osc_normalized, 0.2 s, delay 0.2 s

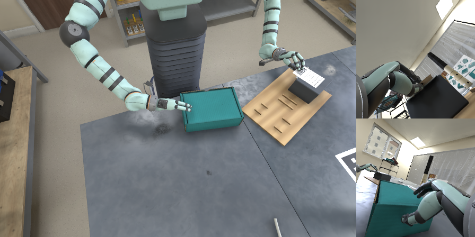R 538 -68 837, -4 74 -67, 62 55 56, 56, tips 13 5 104, 18 74 105, 3 73 105. L 469 487 848, 94 25 -25, -24 -6 -97, 0, tips 13 -34 104, 19 -42 105, 3 -43 104. Base. Camera 928 -170 1483, -47 9 -88, 22 97 -2

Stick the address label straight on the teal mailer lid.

[0.000, 0.000, 0.000, 0.000, 0.000, 0.000, -0.39, 0.000, 0.000, 0.000, 0.000, 0.000, 0.000, 0.000, 0.000, 0.000, -0.001, -0.001, 0.023, 0.000, 0.000, 0.000, 0.99, 0.000, 0.000, 0.000, 0.000, 0.000, 0.000, 0.000, 0.000, 0.000, 0.000, 0.000, 0.000]
